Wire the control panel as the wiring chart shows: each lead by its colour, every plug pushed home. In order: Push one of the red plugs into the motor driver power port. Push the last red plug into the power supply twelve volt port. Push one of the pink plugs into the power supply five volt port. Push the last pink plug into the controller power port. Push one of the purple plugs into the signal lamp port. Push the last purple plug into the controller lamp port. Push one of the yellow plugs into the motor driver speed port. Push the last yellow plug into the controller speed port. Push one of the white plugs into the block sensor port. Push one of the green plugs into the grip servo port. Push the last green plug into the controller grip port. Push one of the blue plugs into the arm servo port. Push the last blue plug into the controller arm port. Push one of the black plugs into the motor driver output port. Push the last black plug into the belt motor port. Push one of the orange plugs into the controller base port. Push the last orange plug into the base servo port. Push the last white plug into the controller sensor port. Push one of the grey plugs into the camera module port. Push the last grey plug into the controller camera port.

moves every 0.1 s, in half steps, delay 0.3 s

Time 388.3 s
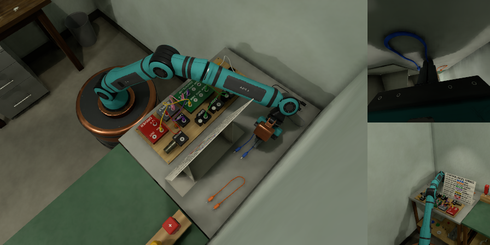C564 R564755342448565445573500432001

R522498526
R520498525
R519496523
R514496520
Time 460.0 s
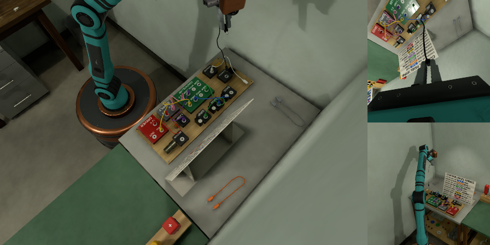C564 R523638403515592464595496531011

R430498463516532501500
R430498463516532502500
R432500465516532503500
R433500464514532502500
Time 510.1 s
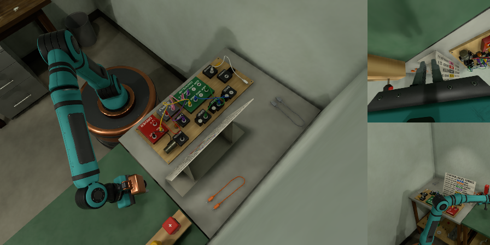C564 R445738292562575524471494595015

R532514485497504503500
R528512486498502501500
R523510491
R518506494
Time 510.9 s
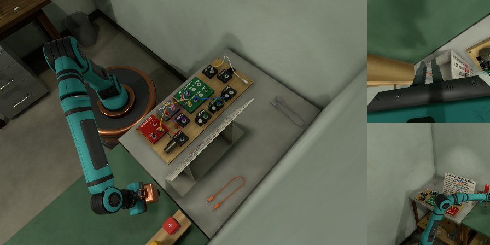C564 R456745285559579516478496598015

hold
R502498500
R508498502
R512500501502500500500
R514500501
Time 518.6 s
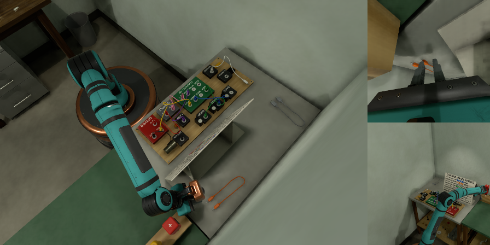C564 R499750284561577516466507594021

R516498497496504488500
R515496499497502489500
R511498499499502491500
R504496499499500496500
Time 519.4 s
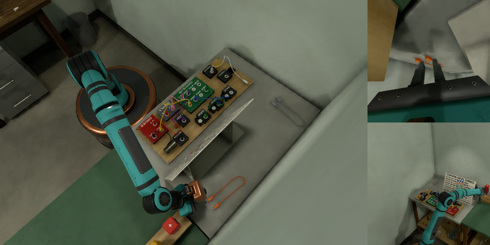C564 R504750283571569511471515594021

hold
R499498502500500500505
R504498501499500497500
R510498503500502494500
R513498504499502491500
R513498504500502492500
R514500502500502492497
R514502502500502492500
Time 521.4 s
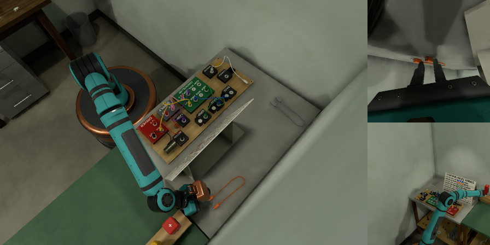C564 R510753283578561510474518595023

hold
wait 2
R499496502500500500477
hold
hold
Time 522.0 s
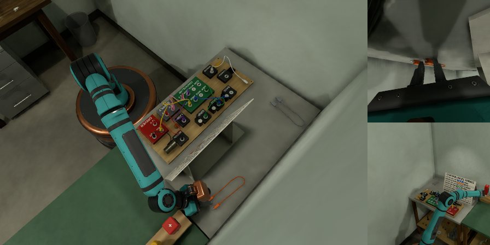C564 R511755283578561510473519594023

hold
hold
R498498499
hold
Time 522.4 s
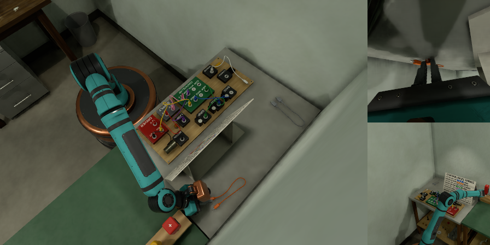C564 R511755283578561510473519594011

hold
R499498502
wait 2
R499496502
R499494502499500502500
R498490501
R496486501500502500500
R494484500
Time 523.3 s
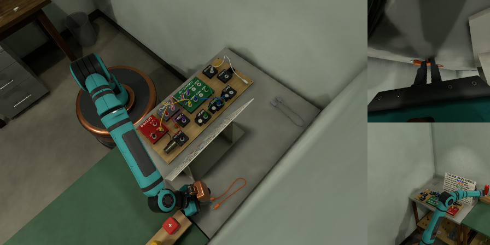C564 R511755283579561510473519594011

R494484500502502499500
R494486500502502501500
R491488502501500502500
R487490503500500506500
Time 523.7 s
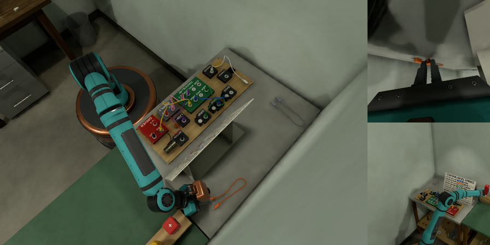C564 R510753283578561510474519595011

R485490502500500506500
R485492500500500508500
R485494500498498508500
R485494500500498508500
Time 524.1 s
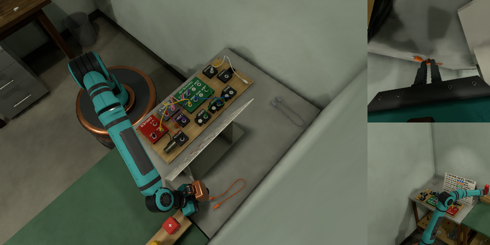C564 R508751283577563510474517595011

R485494502500498508500
R485494502499498510500
R484496504501498511500
R484496506501498511500
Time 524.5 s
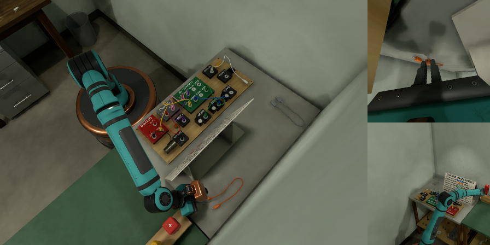C564 R506750283574567510472516595011

R484496505503498511500
R484496505503498511500
R484498505505498512500
R483500507504498512500
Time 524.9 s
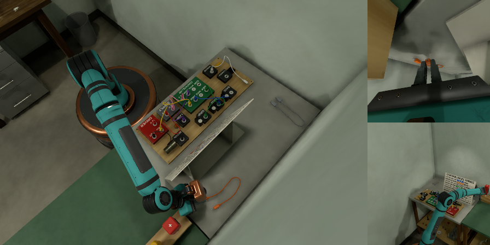C564 R503750283570571511470514594011

R485498508504496512500
R484498509504498512500
R486498510507498511500
R484498509507500511500
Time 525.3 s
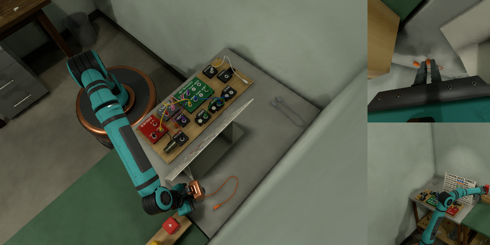C564 R500750284564576514468509594011

R486498510507500511500
R484500509505502510500
R486500510506502508500
R485500507504502506500
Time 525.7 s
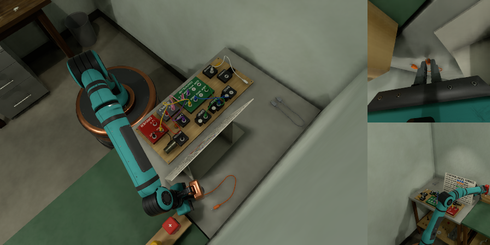C564 R497750285558580518466503594011

R485498506504500506500
R485498506502500505500
R485500506502500505500
R486500504
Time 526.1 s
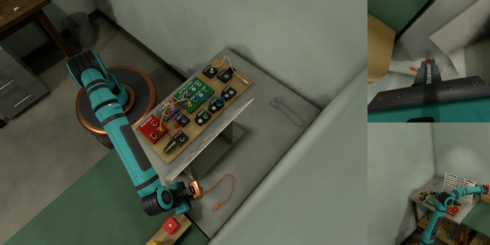C564 R495751287554582520468499595011

R487500502501500503500
R487500502501500503500
R487500502
R485498501500502500500
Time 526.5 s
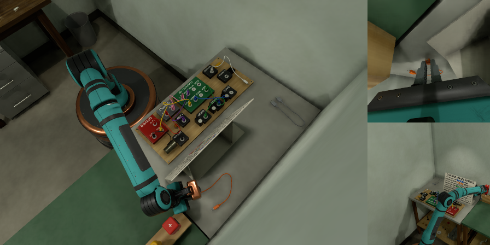C564 R492751287552583521468496595011

R485496499501502498500
R485496499501502496500
R488496498503502497500
R487496500503504497500
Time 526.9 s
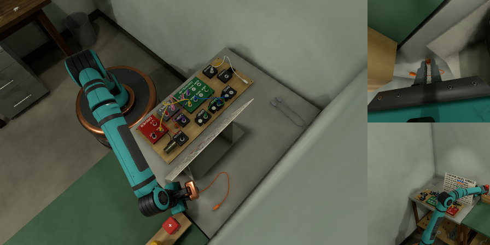C564 R490751287551583521468495595011

R487496500501504496500
R485496500502502494500
R486498498502502494500
R488498498
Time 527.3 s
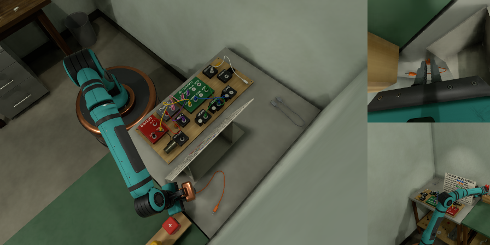C564 R488751287554582522470494595011

R487498500501502498500
R487496500501502498500
R485498500501504496500
R486498498
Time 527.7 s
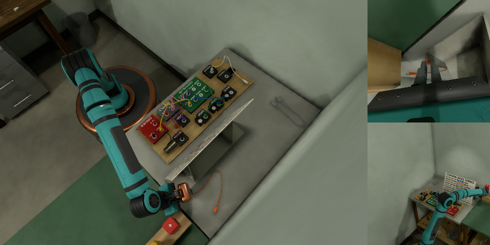C564 R485751286556580522471494595011

R485498500502504499500
R487498501
R487498501502504499500
R487498501
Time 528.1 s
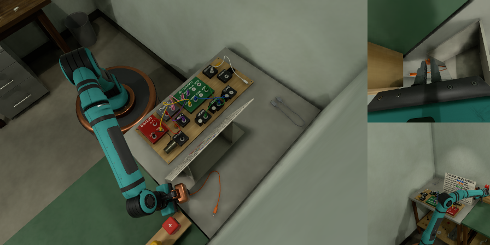C564 R483751286558579521473494596011

R487498501501502498500
R487496501501502498500
R486496498502502499500
R486496498502504499500
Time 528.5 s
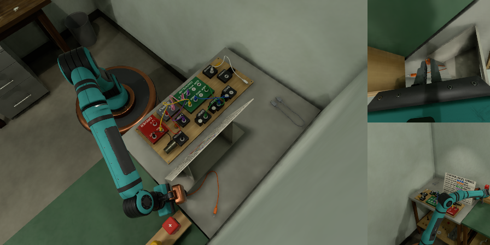C564 R480751286559578521474493596011

R485498500
R487498501502502499500
R485496501502502500500
R486496499502502500500
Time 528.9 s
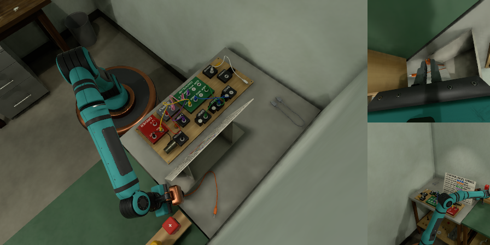C564 R478751285560577521476492597011

R487494501502502500500
R487494501
R488496499502502499500
R486496499
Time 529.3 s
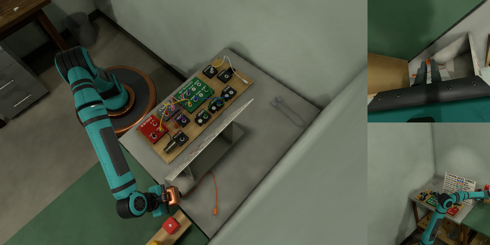C564 R476751285561577521477491597011

R486494499502500500500
R486492499502500500500
R488492499
R488494499502500500500
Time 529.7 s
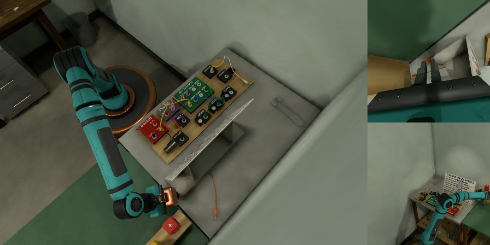C564 R474751285561576522478490597011

R488494499
R488494499
R487494501500498502500
R487494501
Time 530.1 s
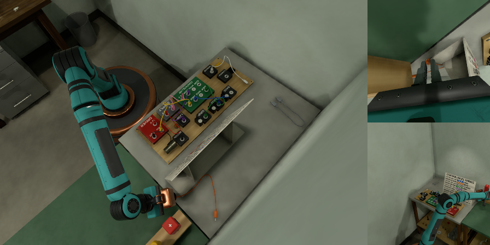C564 R471750284561576523478488597011

R485492501
R486492499
R488492499498500501500
R488492499
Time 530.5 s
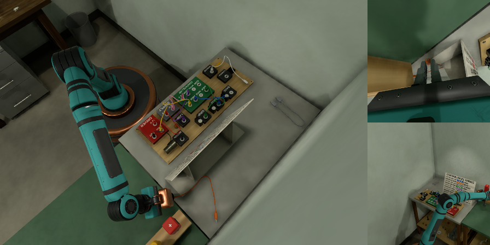C564 R469749284560576523477488597011

R487492501496502501500
R487492503
R487492503496500501500
R489492502
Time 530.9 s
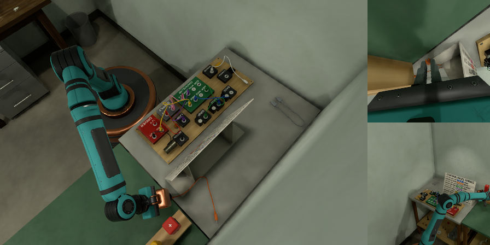C564 R467748283560577523477489597011

R492494500
hold
hold
hold
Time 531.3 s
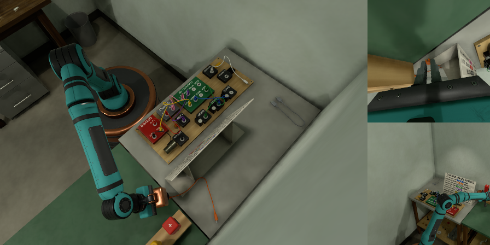C564 R464748283559578521478491597011

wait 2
R498496502
R494498499498502500500
R487498493498504498500
R482498490499504496500
R476498487499504496500
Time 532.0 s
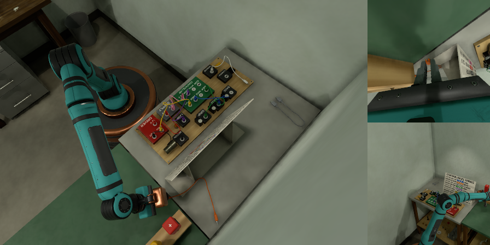C564 R464747283559578521478491597011

R470500486497506495500
R464500484495508495500
R460498486495508493500
R460496486495506493500
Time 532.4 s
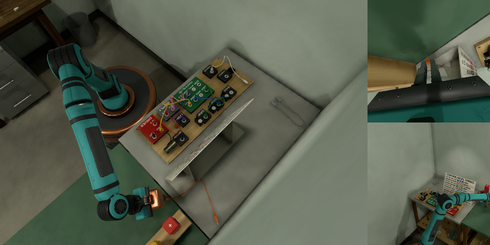C564 R461747281561577519480492598011

R456496486493506493500
R456496487493506493500
R453498489495508493500
R453498489497508493500
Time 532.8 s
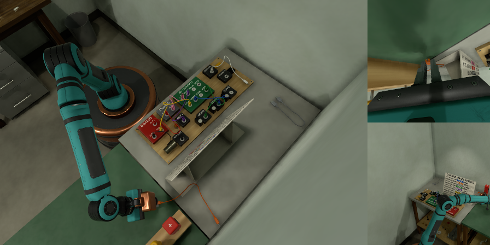C564 R454748278565575514484495599011

R455498490497506494500
R453500492498506496500
R454500495498506496500
R452500495500506496500
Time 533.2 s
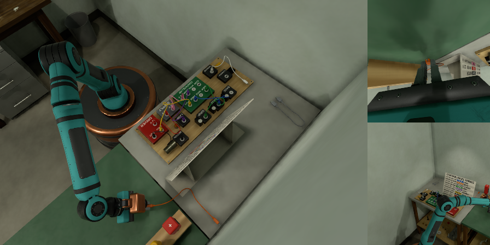C564 R446748276569572510487499599011

R454498496500506496500
R458500495
R464498497500504498500
R474498498
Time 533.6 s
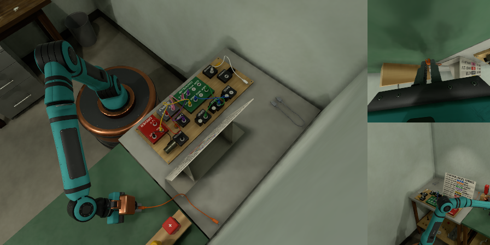C564 R438748274571570506491500600011

R482498499500502498500
R490498499
hold
hold
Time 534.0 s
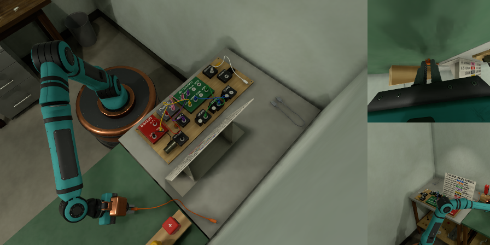C564 R430749273573568504494500600011

hold
hold
hold
R502496504
